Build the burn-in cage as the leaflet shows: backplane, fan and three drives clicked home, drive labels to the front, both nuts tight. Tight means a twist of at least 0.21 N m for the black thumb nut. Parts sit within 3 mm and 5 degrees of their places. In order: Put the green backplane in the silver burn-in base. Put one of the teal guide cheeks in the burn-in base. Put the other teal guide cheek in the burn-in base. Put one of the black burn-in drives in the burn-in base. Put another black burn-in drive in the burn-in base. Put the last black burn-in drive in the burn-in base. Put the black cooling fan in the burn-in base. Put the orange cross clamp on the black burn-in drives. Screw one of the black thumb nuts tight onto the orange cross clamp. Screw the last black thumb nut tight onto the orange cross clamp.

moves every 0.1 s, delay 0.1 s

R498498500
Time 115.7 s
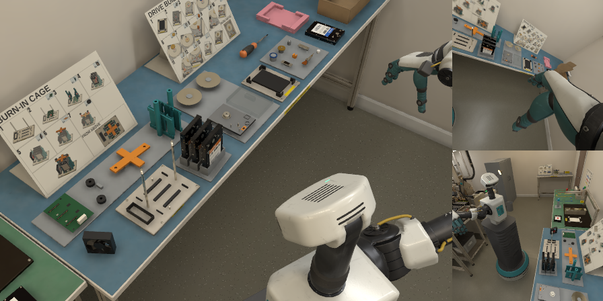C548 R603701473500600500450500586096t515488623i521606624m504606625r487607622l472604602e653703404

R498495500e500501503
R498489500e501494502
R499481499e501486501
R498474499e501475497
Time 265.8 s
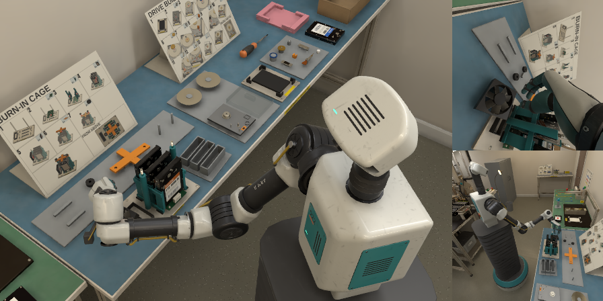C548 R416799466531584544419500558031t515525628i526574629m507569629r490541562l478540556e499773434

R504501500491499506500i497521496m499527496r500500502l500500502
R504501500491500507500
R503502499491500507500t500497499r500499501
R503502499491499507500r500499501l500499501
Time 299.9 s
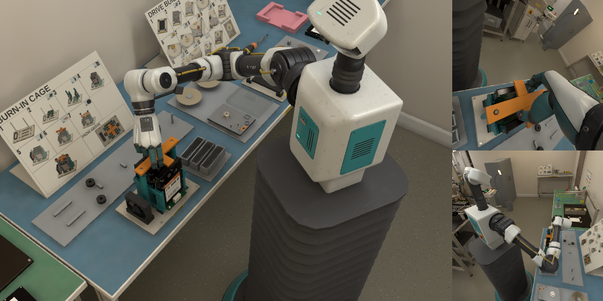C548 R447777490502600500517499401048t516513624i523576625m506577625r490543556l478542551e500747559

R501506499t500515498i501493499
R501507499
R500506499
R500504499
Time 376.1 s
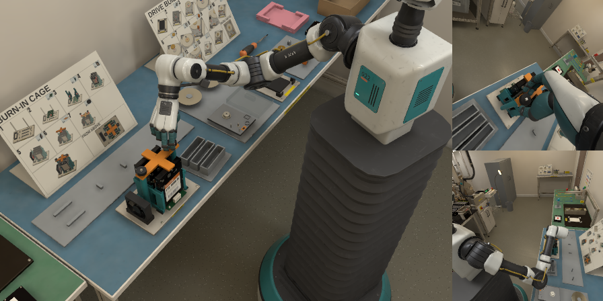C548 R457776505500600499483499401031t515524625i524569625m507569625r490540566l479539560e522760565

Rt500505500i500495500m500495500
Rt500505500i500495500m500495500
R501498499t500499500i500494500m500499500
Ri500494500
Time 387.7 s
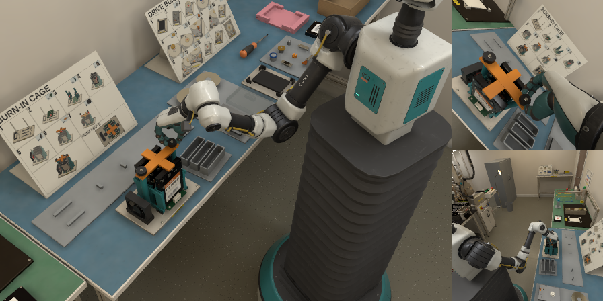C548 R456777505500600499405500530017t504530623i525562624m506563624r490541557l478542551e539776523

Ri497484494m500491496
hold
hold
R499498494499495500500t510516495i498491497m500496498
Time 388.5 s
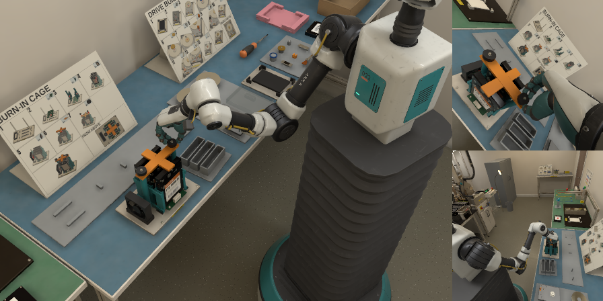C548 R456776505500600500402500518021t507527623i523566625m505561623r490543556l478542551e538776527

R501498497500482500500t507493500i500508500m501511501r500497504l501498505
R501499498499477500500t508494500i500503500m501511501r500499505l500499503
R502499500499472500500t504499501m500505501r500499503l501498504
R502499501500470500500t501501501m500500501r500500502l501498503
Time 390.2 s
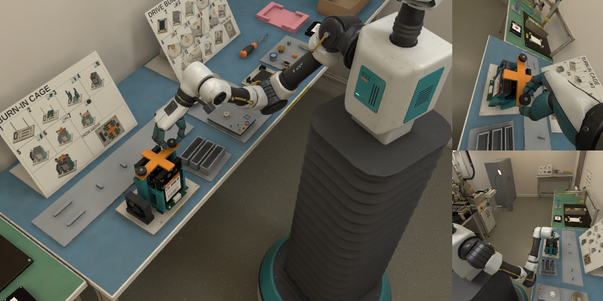C548 R456776505500600500412500452027t515526624i523568625m506567625r490541566l478539560e533773551

Ri500496500m500495500
Rt500499500i500496500m500499500
Rt500502499i501500500m500498499
Rt501515496i499495499m500493497r500500499l501501498
Rt503528491i498489497m499487495r500500497
Rt504535486i498484495m499483493l501500497
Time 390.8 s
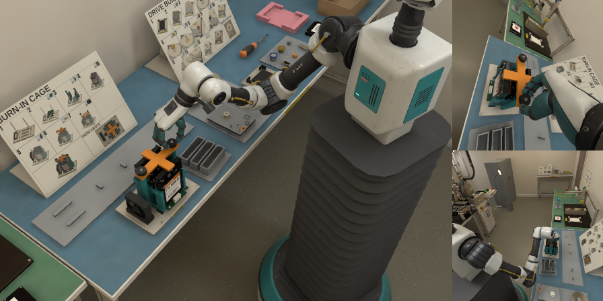C548 R456776505500600500412500452022t515528624i523565625m506564625r490541564l479539558e533773551

Ri498485494r500500497l501500497
Rt503526491i498487496m500487495r500500497
Rt503524492i498489496m500488495l500500498
Rr500500497l500500498
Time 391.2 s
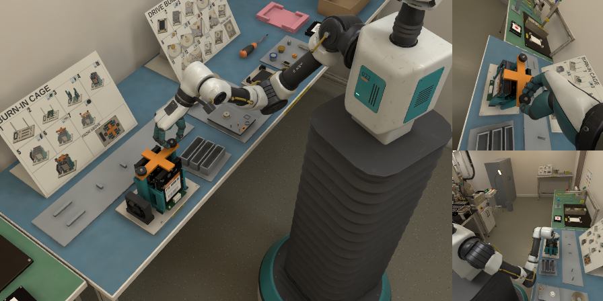C548 R456776505500600500412500452021t515529624i524565625m506564625r490541561l479539556e533773551

Rl500500498
hold
Ri498489497r500501497l500501498
hold
R501498499500503500500
R501498499500507500500
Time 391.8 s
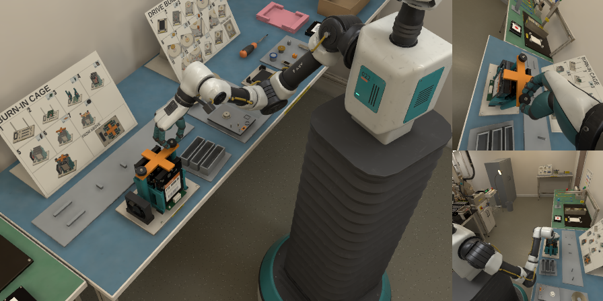C548 R456776505500600500412500452021t515529624i524565625m507564625r490541557l479540552e533773551

R500498499500513500500r499501499l500501499
R500498499500520500500t504528490i498487496m499487494
R500498499500524500500t506531488i497486495m499485494r499502499
R500498499500526500500t508534486i497485495m499484493
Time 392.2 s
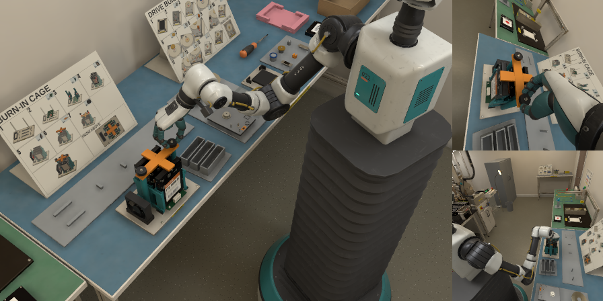C548 R456776505500600499404500472020t511529624i524563625m507564625r490542556l478541551e536776541

R500498500501526500500t510534486
R500498500501527500500t513534486i498487495m498483492
R500498501501526500500t515534486
R500498501501525500500t518534486m498482492
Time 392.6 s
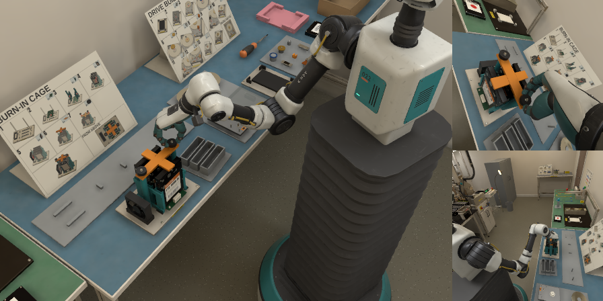C548 R456776504500600499400500503018t506529623i524561625m507564625r490543556l478541551e538776531

R501498501501521500500t520534486
R501498500500515500500
R500498499500509500500t522533486i496486495m500485493
hold
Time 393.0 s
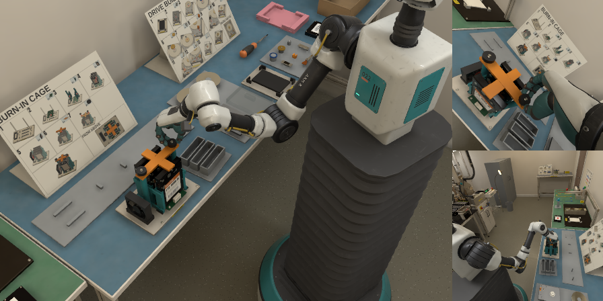C548 R456776505500600499405500532016t504531623i526562624m505562625r490543556l478541551e538775522

Rt524534485i495485494
hold
Rt522534485m499490495
Rt516526491i498487496m500493497
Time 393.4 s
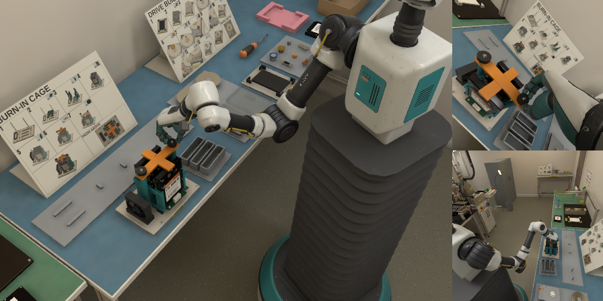C548 R456776506500600500406500534015t509531623i523563625m506558624r490543556l478541551e539775522

R499498494500495500500t506509498i500495499m500498499
R499498494500489500500t499499500i500501500m501501500
R500498494499483500500t500497500i500503500m500503500
R500498495499481500500t500495500i500504500m500505500
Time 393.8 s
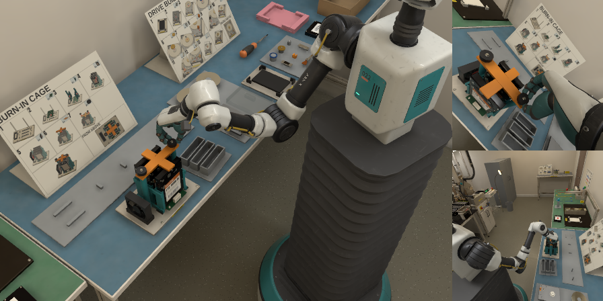C548 R456776506500600500403500525019t507529624i523565625m506560624r490543556l478541551e538776525

R501498496499481500500t505491500i500509500m500511500r500498504l500500503
R501499497500482500500t508492501i500506500m501512501r500499503l500499503
R502499499500477500500t508495500i500502500m501510501r500498507l501498506
R502499500500472500500t504500500i500499500m500503501r500499504l500499503
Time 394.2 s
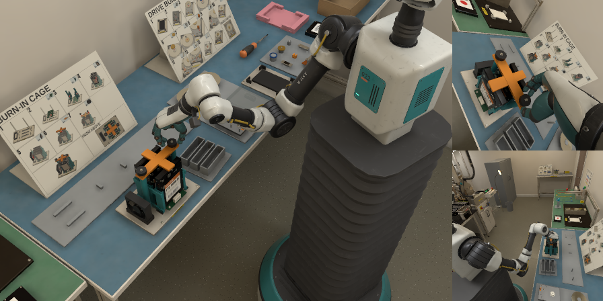C548 R456776504500600500400500502035t511521624i524573625m506570624r490542558l478541553e538776530

R502498501499470500500t501502500m500499500r500500504l500500503
R502498500499472500500r500500502l500500502
R502498500499478500500r500500502
R502498499500486500500m500499500r500500502
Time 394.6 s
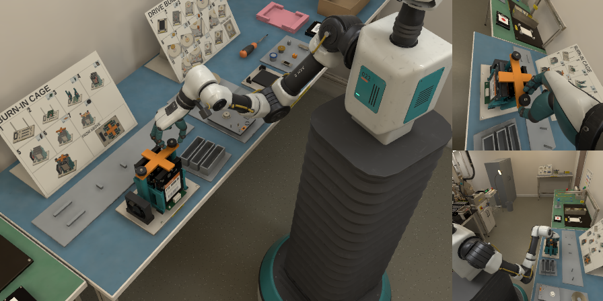C548 R456776505500600500407500464036t515521624i524572625m506573625r490541563l478540557e534775546

R502498498500493500500r500500502l501500501
hold
Rr500499501
R501499500l500499501
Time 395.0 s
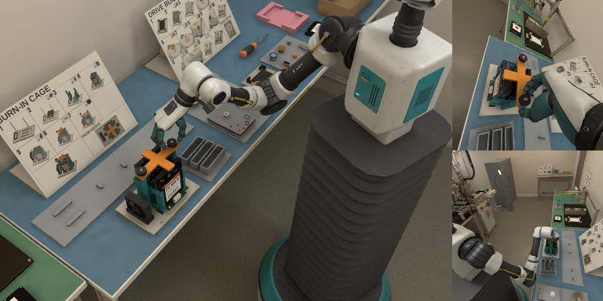C548 R456776504500600500412500452035t515521624i524572625m506572625r490541566l479540559e533773551

hold
hold
Rt500505500i500495500m500496500
hold
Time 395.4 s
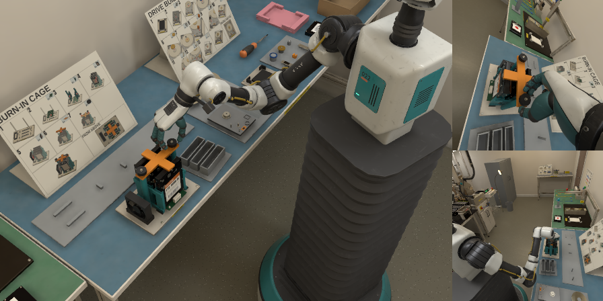C548 R456776505500600500412500452035t515521624i524572625m506572625r490540566l478539560e533773551

Ri500495500m500495500
Rt500504500i500495500m500495500
Rt500504500i500495500m500495500
Rt500499500i500499500m500498500
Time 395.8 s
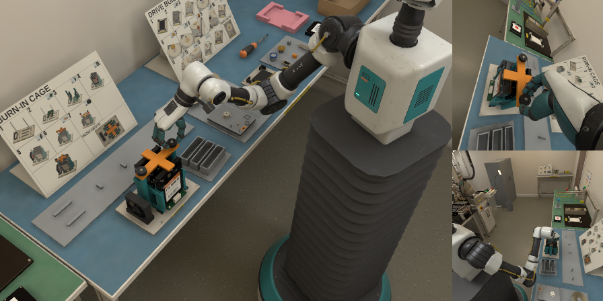C548 R456776505500600500412500452025t515526624i524566625m506566625r490540566l478539560e533773551

Rt501511497i499495498m500495498r500500499l501501499
Rt502524492i498489496m499490495r500500497l501500497
Rt504534487i498484494m499485493
Rr500500497l501500497
Ri498483494r500500497l501501497
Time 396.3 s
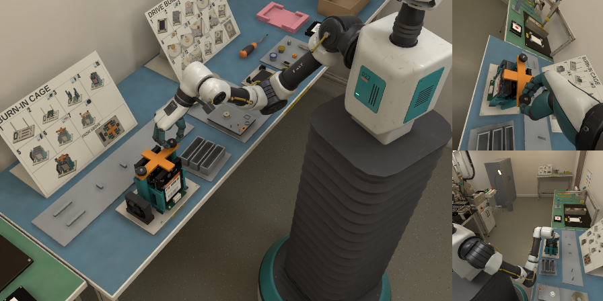C548 R456776505500600500412500452020t515529624i524564625m506564624r490540563l479539557e533773551

hold
Rr500500497l500500498
Rr500501497l500500498
hold
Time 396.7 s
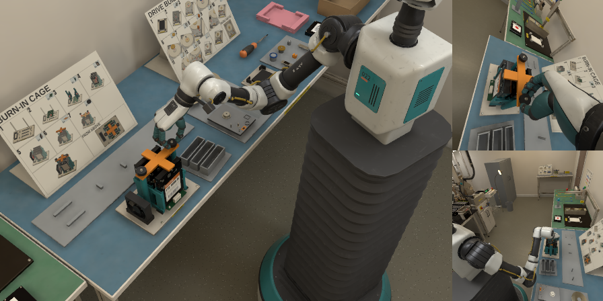C548 R456776505500600500412500452020t515529624i525563625m505564624r490540560l479540554e533773551

Rr500501497l500501498
R500498499500503501500
R500498499500507501500
R501498499500514500500m500486494r500501499l500501499
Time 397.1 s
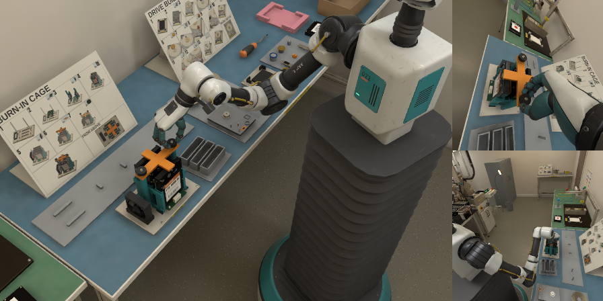C548 R456776505500600500411500454020t514529624i525563625m506564624r490541557l479541552e533773551

R500498500500520500500
R500498500500524500500
R500498500500526500500t508532487r499501499
R500498500501527500500
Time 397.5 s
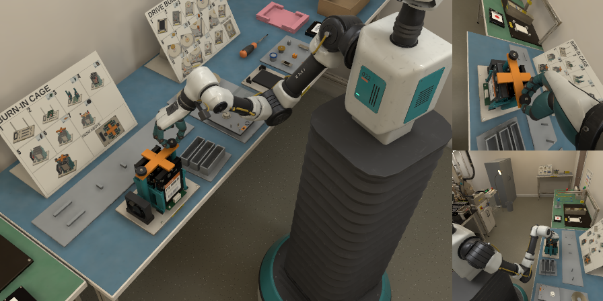C548 R456776504500600499401500485019t509529623i525562625m506564625r490542556l478541551e537776538

R500498500501526500500t513532487r500501499
R500498500501526500500
R500498501501525500500t518532487i496487495m499484493
R500498501501521500500
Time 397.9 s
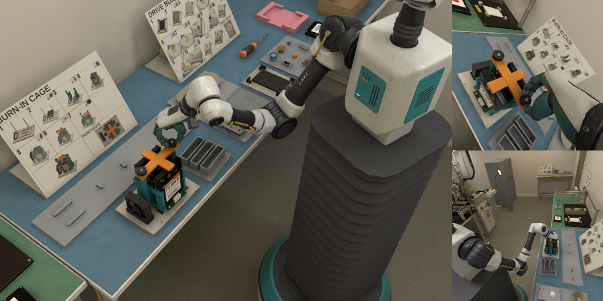C548 R456776504500600499402500520017t504530623i525560624m507565625r490543556l478541551e538776526

R501498501500515500500t522532487
R501498500500509500500t523533486i496487495
hold
Rt525533486i496485494
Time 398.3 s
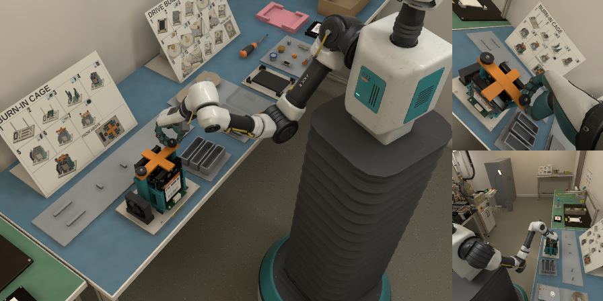C548 R456776505500600499405500532017t504530623i525561625m507563624r490543556l478541551e538775522

R501498499500502500500
hold
Rt523533485i496482493m499491496
R500498494500500500500t515525491i497486495m499495498
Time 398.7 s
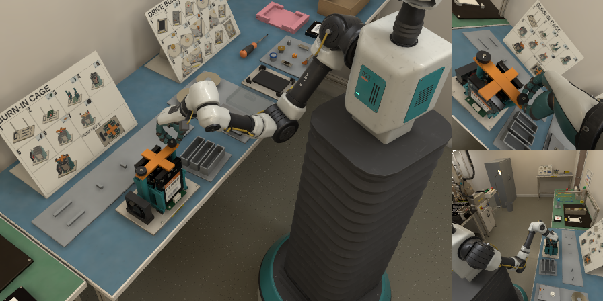C548 R456776506500600500406500534015t510530623i524563625m506558623r490543556l478541551e539775522

R500498494500495500500t505508498i499495498m500498499
R499498494500489500500t499498500i501500500m501501500
R500498494499484500500t499496500i501502500m501503500
R500498495499481500500t500495500i501504500m500505500
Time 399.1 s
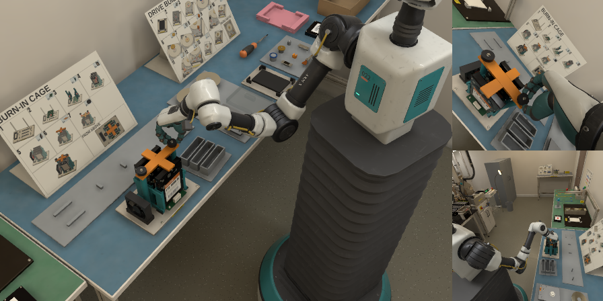C548 R456776505500600500402500521021t507527623i524565625m506561623r490543556l478541551e538776525

R501499496500481500500t505492501i500509500m500510501r500500503l500500503
R502499497500482500500t508493501i499507500m500511501r500499504l500499503
R502499499500478500500t508496501i499503500m500510502r500498507l501497504
R502498501500472500500t504500500m500503501r500499504l501498505
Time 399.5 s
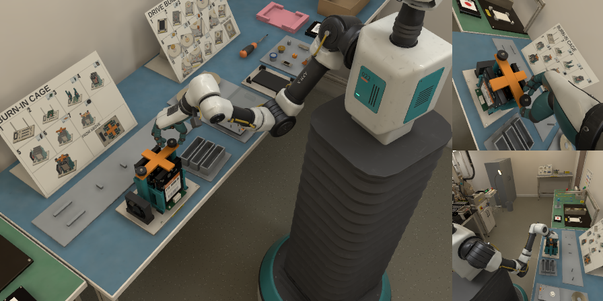C548 R456776504500600500400500498037t513520624i524573625m506571624r490542559l478541554e538776530

R502498501499470500500t501502500r500501504l500500503
R502498500499472500500m500498500r500500502l500500503
R502499499499479500500r500500502
R502498499500486500500
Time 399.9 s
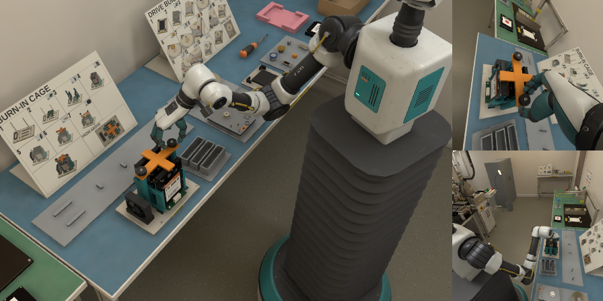C548 R456776505500600500408500460036t515521624i524572625m506572625r490541564l478539558e534775546

R502498498500493500500r500499501l500500501
Rr500499501
R501499499
Rr500500501
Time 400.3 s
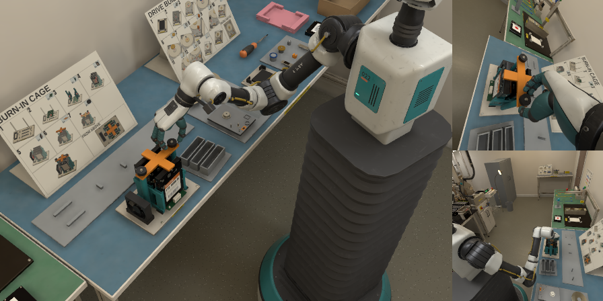C548 R456776504500600500412500452035t515521624i524572625m506572625r490540565l478539559e533773551

hold
hold
Rt500505500i500496500m500495500
hold
Ri500496500m500495500
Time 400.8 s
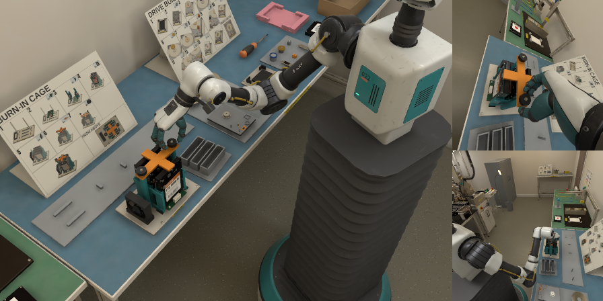C548 R456776505500600500412500452034t515522624i524571625m506571625r490541566l478539559e533773551

Rt500504500i500496500m500495500
Rt500499500i500496500m500495500
Ri500496500m500498500
Rt500502500i500500499
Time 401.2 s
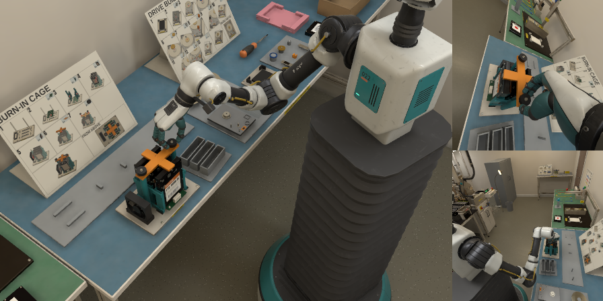C548 R456776504500600500412500452025t515525624i524565625m506565626r490541566l478539559e533773551

Rt501515496i499495498m500494497r500500498l501500499
Rt502526492i498489497m500488495r500500497l501500497
Rt503529490i498487496m499486494
Rt502523493i499489497m499489496r500500497l501500497
Rt502522493r500500497l501501498
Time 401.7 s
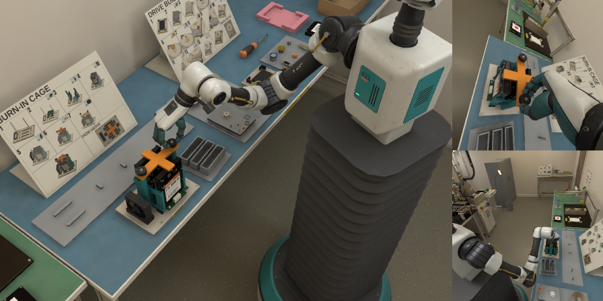C548 R456776505500600500412500452021t515528624i523564625m506564625r490540563l479539557e533773551

Rl501501498
Rr500500497l500500498
hold
Rr499500497l500500498
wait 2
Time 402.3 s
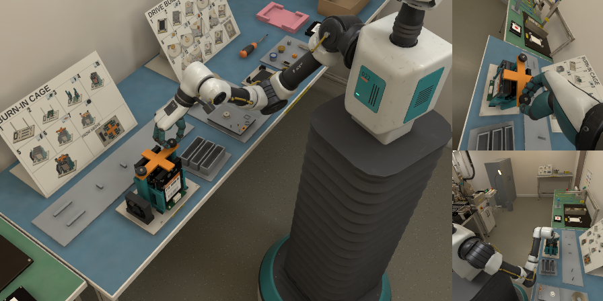C548 R456776505500600500412500452021t515528624i524564625m505563625r490540558l479540553e533773551

R501498499500504500500r500501498l500501499
R501498499500510500500
R501498499500517500500
R501498499500523500500t504526491i498488496m500488495r500502499l500501499
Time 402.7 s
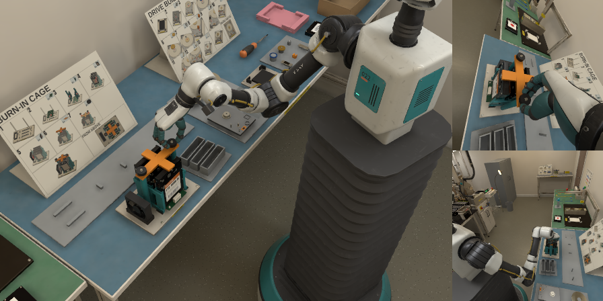C548 R456776505500600499408500460021t514528624i524564625m505563625r490541557l478541552e534774549

R501498499500525500500t506529489i497486495m500487494
R500498500501526500500t508532487i497486495m500485493
R500498500501526500500t511532487
R500498500501526500500
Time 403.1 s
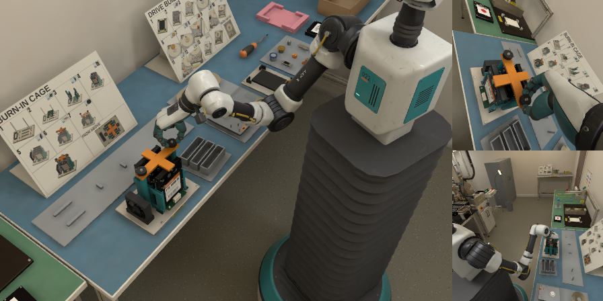C548 R456776504500600499400500494019t508529623i524562624m506564625r490543556l478542551e537776536

R500498501501525500500t515532487m499484492
R501498501501523500500t518532487m499483492
R501497501500518500500
R502497501500513500500t523532487
